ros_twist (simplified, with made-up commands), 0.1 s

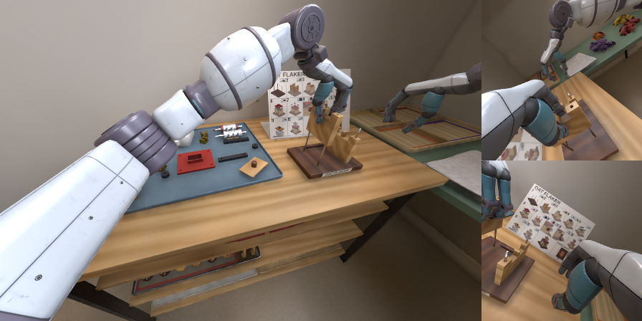R 705 -590 166, 10 4 -99, 99 10 10, 47, tips 21 25 153, 30 91 154, 6 92 154. L 717 -328 191, -1 -7 -100, -11 99 -7, 12, tips 21 -41 153, 29 -73 154, 5 -73 154. Camera 263 -9 402, 78 -8 -62, -11 -99 0

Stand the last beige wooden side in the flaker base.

right_twist: {linear: {x: 0.000, y: 0.000, z: 0.000}, angular: {x: 0.00, y: 0.00, z: 0.00}}
right_gripper: {position: 0.046}
right_thumb: {thumb_x: 0.000, thumb_y: 0.000, thumb_z: 0.000}
right_index: {index_x: 0.000, index_y: 0.000, index_z: 0.000}
right_middle: {middle_x: 0.000, middle_y: 0.000, middle_z: 0.000}
left_twist: {linear: {x: 0.002, y: -0.001, z: -0.020}, angular: {x: 0.00, y: 0.00, z: 0.00}}
left_gripper: {position: 0.000}
left_thumb: {thumb_x: 0.000, thumb_y: 0.000, thumb_z: 0.000}
left_index: {index_x: 0.000, index_y: 0.000, index_z: 0.000}
left_middle: {middle_x: 0.000, middle_y: 0.000, middle_z: 0.000}
